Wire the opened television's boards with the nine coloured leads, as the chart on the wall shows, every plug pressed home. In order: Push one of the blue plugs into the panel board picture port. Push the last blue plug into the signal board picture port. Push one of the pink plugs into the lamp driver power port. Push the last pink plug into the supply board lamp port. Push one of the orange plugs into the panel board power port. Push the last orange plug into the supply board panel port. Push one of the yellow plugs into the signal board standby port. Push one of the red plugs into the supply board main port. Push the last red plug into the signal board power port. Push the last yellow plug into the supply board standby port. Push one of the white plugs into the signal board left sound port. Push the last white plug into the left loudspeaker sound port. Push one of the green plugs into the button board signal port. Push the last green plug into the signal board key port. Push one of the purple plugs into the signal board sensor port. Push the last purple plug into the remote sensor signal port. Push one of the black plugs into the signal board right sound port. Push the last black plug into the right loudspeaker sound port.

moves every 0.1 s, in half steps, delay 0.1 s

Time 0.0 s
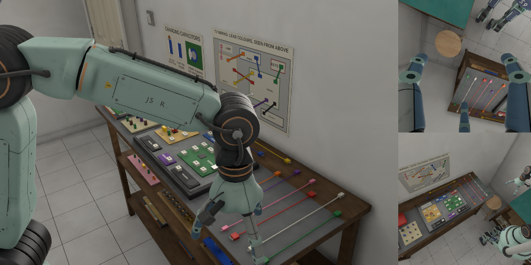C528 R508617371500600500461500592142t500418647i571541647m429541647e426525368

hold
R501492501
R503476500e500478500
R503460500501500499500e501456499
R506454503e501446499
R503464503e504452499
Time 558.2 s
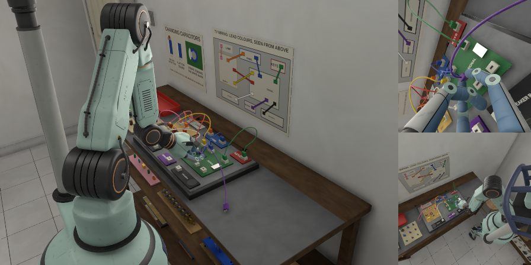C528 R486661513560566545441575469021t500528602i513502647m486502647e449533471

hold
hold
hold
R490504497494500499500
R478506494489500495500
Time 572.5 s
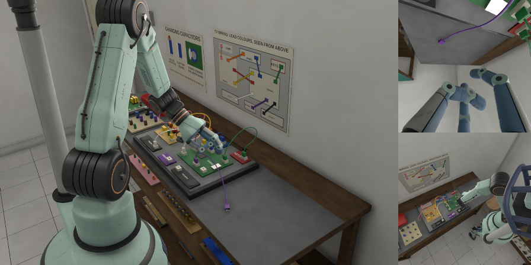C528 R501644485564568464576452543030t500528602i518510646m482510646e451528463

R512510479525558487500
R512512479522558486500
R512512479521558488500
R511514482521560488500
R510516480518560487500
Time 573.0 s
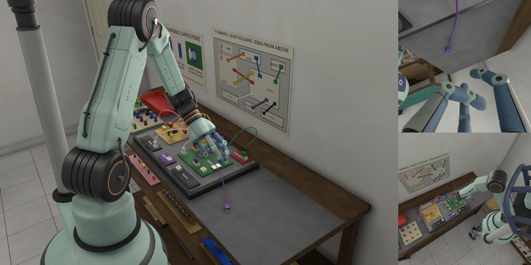C528 R504647478546572448578439485031t500528602i518510646m482510646e458531464

R509518479517560485500
R510518480514560485500
R511520482512560486500
R511524485509560486500
R510526483508562484500
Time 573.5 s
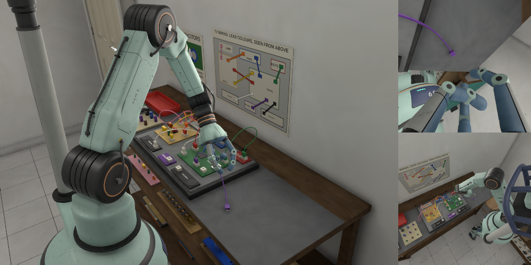C528 R506652473523576439545436438031t500528602i518510646m482510646e466535465

R510530483505560486500
R509532486503554488500
R505534489501542492500
R501534492499528496500
R502524496499514498500
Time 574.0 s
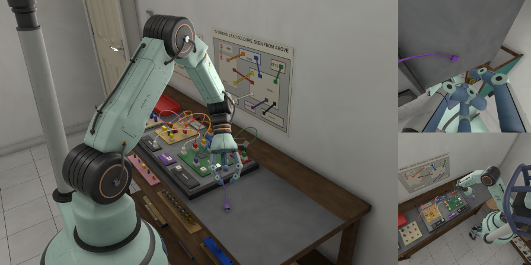C528 R507660469501577436502436423031t500528602i518510646m482510646e477543466

hold
hold
hold
R497520492498498501500
R495540484497494500500
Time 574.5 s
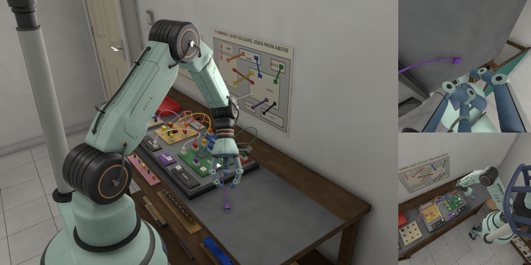C528 R507664468495577436494436423031t500528602i518510646m482510646e479545467

R495552484496492501500
R496554488496490501500
R498552494497492500500
R499542498
R500530500
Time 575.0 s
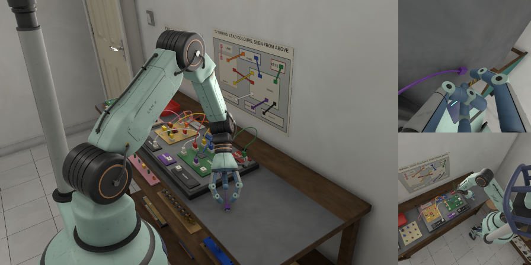C528 R507677464499574433500433426031t500528602i518510646m482510646e482554472

R500520500
R500510500
R498504501
Ri501499501m501499501
hold
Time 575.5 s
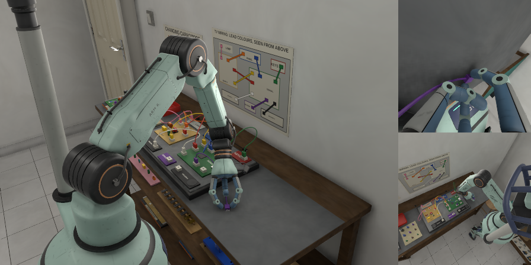C528 R506681465500574433500433426032t500528602i518511646m482511646e483557474

Ri498496501m504496501
Ri494494500m506494500
Ri495494501m505494501
Rm505492500
Ri493493499m506492499
Rm506492498
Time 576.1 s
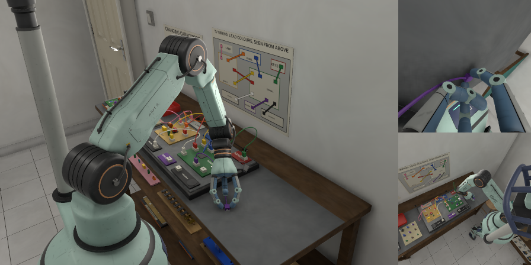C528 R506681465500574433500433426029t500528602i518510649m483510649e483557474

hold
hold
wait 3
R501506494
R501504494
R502504496
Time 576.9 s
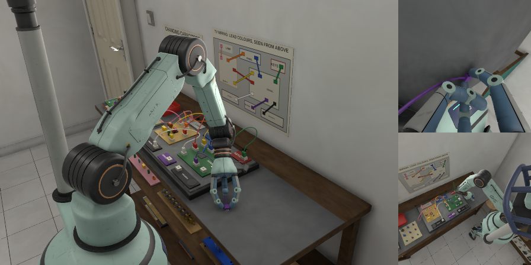C528 R506680465500574433500433426027t500528602i516508650m484508650e483557474

Ri497496499m505495498
hold
Ri497495500m504496498
Ri493497497m508497497
Ri486493493m515493493
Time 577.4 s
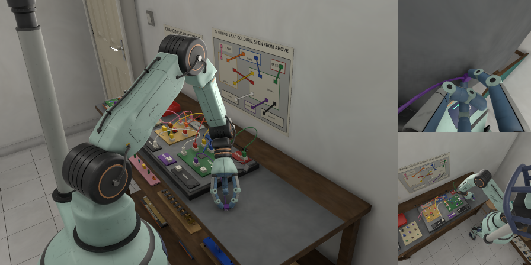C528 R507680465500574433500433426025t500528602i514508650m484507650e483557474

Ri488493493
Rm513493494
Ri489493494
R500504500m511494494
hold
hold
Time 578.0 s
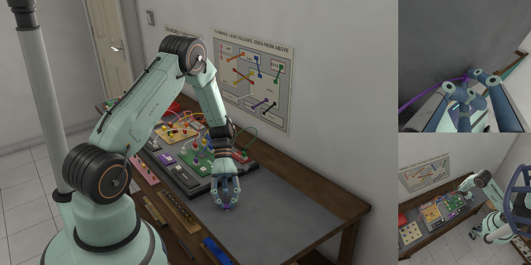C528 R507680464500574433500433426024t500528602i513507649m486507649e483557474

hold
hold
R501480502503500498500
R501454504506496498500
R499436508507478503500i489498495m510499496
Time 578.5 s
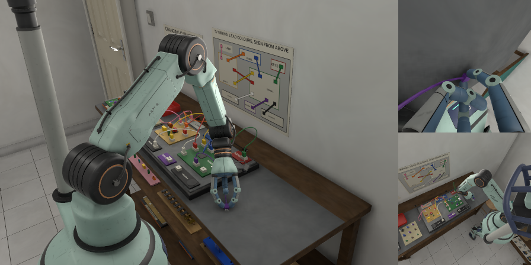C528 R507679465501575434499434425022t500528602i513504648m486504648e482555473

R498432514504458509500i489500496
R498434521502444513500
R498440524499438516500
R496446528496438515500i490499496
R493452532495438514500
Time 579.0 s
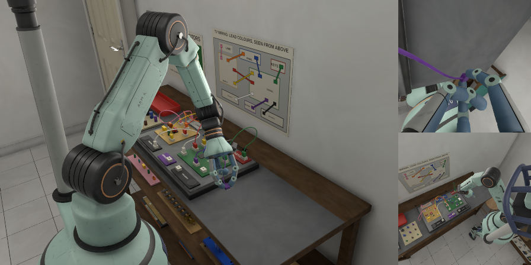C528 R507661469519578441535438430021t500528602i513504648m486503647e471539466

R493456532492438513500
R493460532489438513500
R495462534487438512500
R495462534484438512500
R493464535483438510500
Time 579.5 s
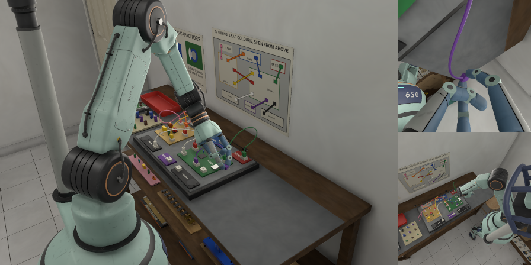C528 R506649478542578453575441469022t500528602i513504648m486503647e459529461

R492468533483438510500
R492470533481440508500
R492472533477440506500
R490478534476440505500
R488480538475440503500
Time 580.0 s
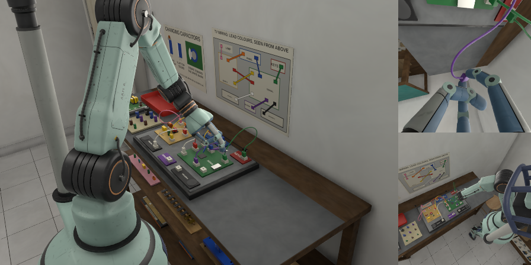C528 R504640488559575469581448528022t500528602i513504648m486503647e452524457

R487482539472442503500
R487486539472442503500
R485488541471442501500
R484488539470442500500
R481492536469444498500
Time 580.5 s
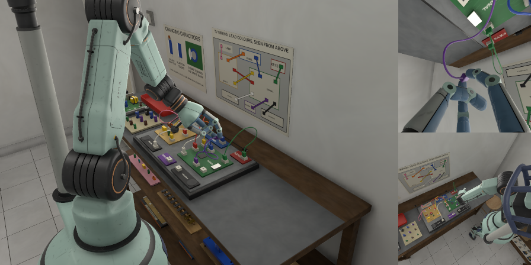C528 R501635500570571487551465579022t500528602i513504648m486503647e447522455

R480494534469446495500
R476496535466444495500
R473500534466446495500
R473502534465446493500
R472504533464446491500
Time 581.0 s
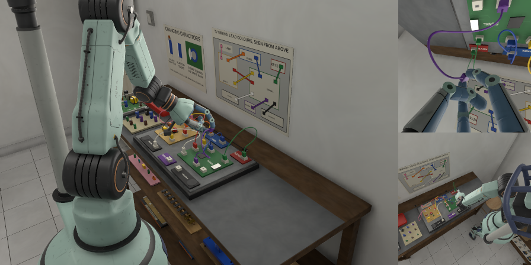C528 R495633510575566504501493600022t500528602i513504648m486503647e443522456

R470506527466446490500
R468508523466446490500
R466508522465448489500
R464512521462448488500
R462516520463450487500
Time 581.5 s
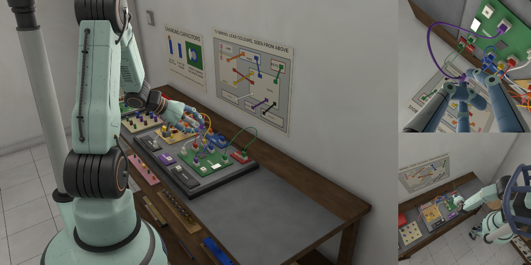C528 R487635518575563519457525587022t500528602i513504648m486503647e440522458

R460520517463450487500
R459522512462450485500
R458524511462448485500
R459528508462448485500
R458532503462450485500
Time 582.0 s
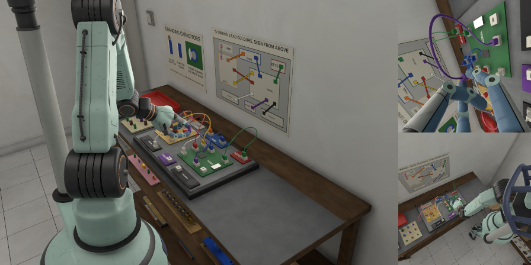C528 R475640523570563533429560537022t500528602i513504648m486503647e436524461

R457536499463450483500
R457540499463450483500
R463544497465458486500
R468548496469464488500
R476548498478478494500
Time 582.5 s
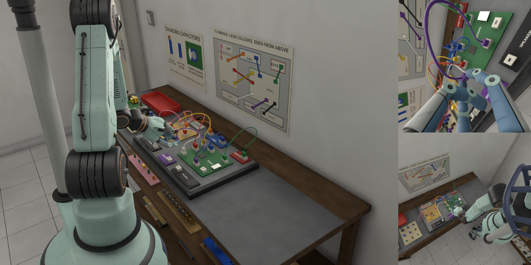C528 R463651523563566541436574479022t500528602i513504648m486503647e431528467

R484544499487490499500
R494526499
R499508498
R502502499500500500500
R500500500
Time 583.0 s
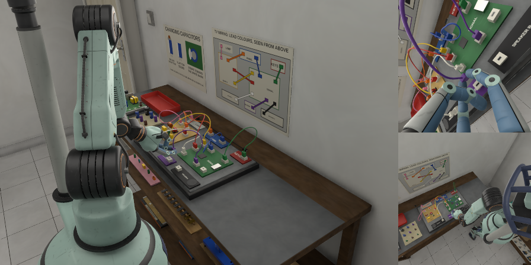C528 R460660523561569540441572464022t500528602i513504648m486503647e429533474

hold
R490502497497502502500
R482506496494502505500
R476508495494502505500
R479508495494500505500
